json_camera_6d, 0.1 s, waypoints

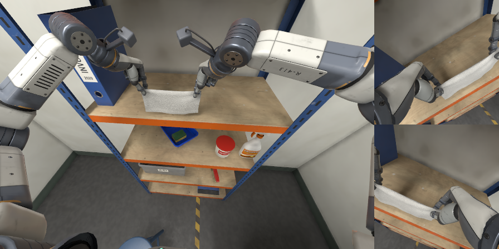R 32 -115 441, -30 60 74, 9 -76 64, 0, tips 16 36 125, 17 51 126, 6 45 63, -10 43 56, -22 42 51. L -153 -130 454, 21 66 72, -17 75 -64, 0, tips 16 -30 124, 18 -47 124, 6 -45 63, -10 -43 56, -22 -41 51. Camera 1665, 0 -67 -74
{"right": {"position": [0.032, -0.115, 0.441], "rotation": [-0.950, -0.260, -0.176, 0.089, -0.760, 0.644], "gripper": 0.000, "thumb": [0.016, 0.036, 0.125], "index": [0.017, 0.051, 0.126], "middle": [0.006, 0.045, 0.063], "ring": [-0.010, 0.043, 0.056], "little": [-0.022, 0.042, 0.051]}, "left": {"position": [-0.153, -0.130, 0.454], "rotation": [0.962, -0.017, -0.271, -0.167, 0.749, -0.641], "gripper": 0.000, "thumb": [0.016, -0.030, 0.124], "index": [0.018, -0.047, 0.124], "middle": [0.006, -0.045, 0.063], "ring": [-0.010, -0.043, 0.056], "little": [-0.022, -0.041, 0.051]}}

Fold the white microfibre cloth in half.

{"right": {"position": [0.032, -0.115, 0.440], "rotation": [-0.950, -0.259, -0.176, 0.088, -0.760, 0.644], "gripper": 0.001, "thumb": [0.019, 0.069, 0.109], "index": [0.023, 0.020, 0.108], "middle": [0.006, 0.044, 0.064], "ring": [-0.010, 0.042, 0.056], "little": [-0.021, 0.042, 0.051]}, "left": {"position": [-0.152, -0.129, 0.453], "rotation": [0.962, -0.016, -0.271, -0.168, 0.749, -0.641], "gripper": 0.000, "thumb": [0.019, -0.064, 0.110], "index": [0.024, -0.016, 0.105], "middle": [0.006, -0.045, 0.063], "ring": [-0.010, -0.044, 0.055], "little": [-0.021, -0.041, 0.052]}}
